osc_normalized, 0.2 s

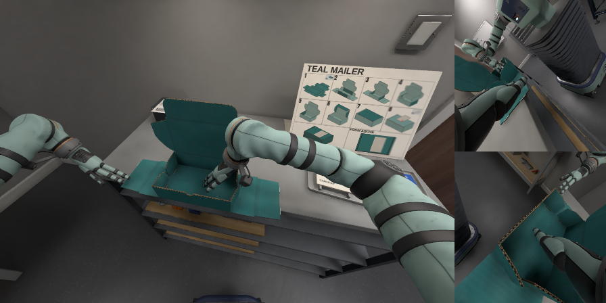R 453 -9 864, -9 -34 -94, 27 90 -35, 25, tips 47 87 62, 23 121 81, 4 129 86. L 501 404 847, 4 -5 -100, 24 97 -4, 25, tips 46 -88 62, 22 -121 81, 4 -129 86. Base. Head 0 31. Camera 208 2 1270, 70 0 -71, 0 -100 0

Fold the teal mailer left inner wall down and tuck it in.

[0.000, 0.000, 0.000, 0.000, 0.000, 0.000, 0.75, 0.000, 0.000, 0.000, 0.000, 0.000, 0.000, 0.000, 0.000, 0.000, -0.073, 0.110, -0.026, -0.038, 0.029, 0.117, 0.39, 0.000, 0.000, 0.000, 0.000, 0.000, 0.000, 0.000, 0.000, 0.000, 0.000, 0.000, 0.000, 0.000, 0.000]
